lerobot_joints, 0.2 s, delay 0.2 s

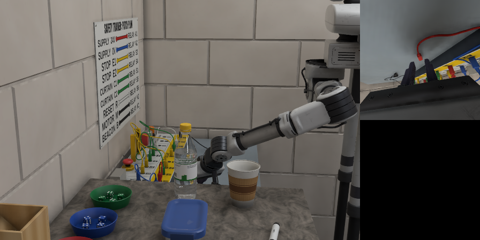R joints -97 97 116 110 -130 -35 -116, 653 216 46, 46 -49 -74, 73 68 0, 25. Torso joints 685. Base. Camera 363 1634 641, 23 -94 -25, -97 -24 0
{"j1.pos": -96.9, "j2.pos": 96.7, "j3.pos": 115.5, "j4.pos": 110.3, "j5.pos": -129.7, "j6.pos": -34.6, "j7.pos": -116.1, "grip.pos": 23, "t1.pos": 684.8, "forward.pos": 0.0, "left.pos": 0.0, "turn_left.pos": 0.0}

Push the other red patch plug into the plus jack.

{"j1.pos": -95.7, "j2.pos": 96.4, "j3.pos": 116.2, "j4.pos": 109.9, "j5.pos": -129.1, "j6.pos": -33.7, "j7.pos": -116.6, "grip.pos": 23, "t1.pos": 684.8, "forward.pos": 0.0, "left.pos": 0.1, "turn_left.pos": 0.0}
